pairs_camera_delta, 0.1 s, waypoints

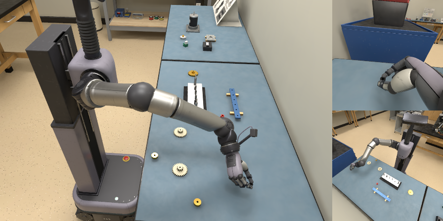R 274 240 806, 63 73 28, -39 61 -69, 2, tips 13 27 104, 14 48 106, 5 37 58, -8 35 51. Base. Camera 770, 0 -75 -66

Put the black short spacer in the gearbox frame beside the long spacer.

position x=-24 y=-79 z=+40 rotation rx=+0.1 ry=-2.4 rz=-2.1 grip=-2 thumb thumb_x=+0 thumb_y=+6 thumb_z=-1 index index_x=+1 index_y=-6 index_z=-2 middle middle_x=+0 middle_y=+0 middle_z=+0 ring ring_x=+0 ring_y=+0 ring_z=+0 | base forward=-1 left=+1 turn_left=+0.0
